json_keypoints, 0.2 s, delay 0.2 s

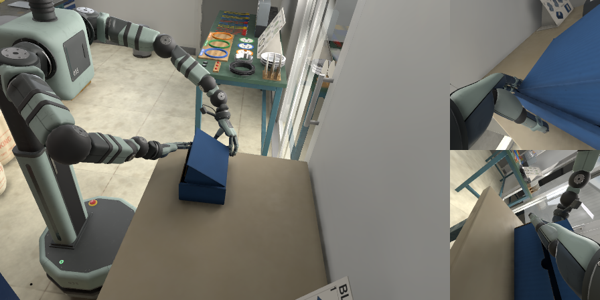R 455 -78 868, 34 10 -94, 48 84 26, 26, tips 47 87 63, 22 121 81, 3 130 84, -15 119 86. L 631 9 889, -24 -37 -90, -84 55 -1, 81, tips 12 10 103, 18 -89 104, 3 -90 106, -10 -90 102. Base. Camera 633 -925 1628, 1 78 -62, 99 6 9
{"right": {"points": [414.7, -90.2, 980.5, 444.1, -96.9, 862.2, 465.8, -58.5, 874.2], "thumb": [47.0, 87.1, 62.7], "index": [22.2, 120.7, 81.4], "middle": [3.3, 130.2, 84.5], "ring": [-14.7, 118.5, 85.9]}, "left": {"points": [658.8, 53.3, 996.5, 588.4, 36.3, 888.3, 672.6, -18.8, 889.0], "thumb": [12.5, 10.2, 103.2], "index": [17.8, -89.1, 104.2], "middle": [3.4, -89.8, 105.5], "ring": [-10.3, -90.0, 102.4]}, "base": [0.0, 0.0, 0.000]}

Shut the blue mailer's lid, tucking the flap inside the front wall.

{"right": {"points": [412.0, -89.0, 976.9, 448.4, -100.3, 860.9, 468.8, -61.5, 872.3], "thumb": [47.0, 87.3, 62.9], "index": [22.9, 120.6, 81.2], "middle": [3.3, 130.1, 85.1], "ring": [-16.9, 122.1, 81.2]}, "left": {"points": [658.2, 53.6, 995.9, 587.7, 36.8, 887.8, 671.7, -18.4, 888.4], "thumb": [12.6, 9.6, 103.7], "index": [18.3, -88.2, 105.3], "middle": [3.4, -90.0, 105.5], "ring": [-10.2, -89.4, 102.4]}, "base": [0.0, -0.2, 0.000]}
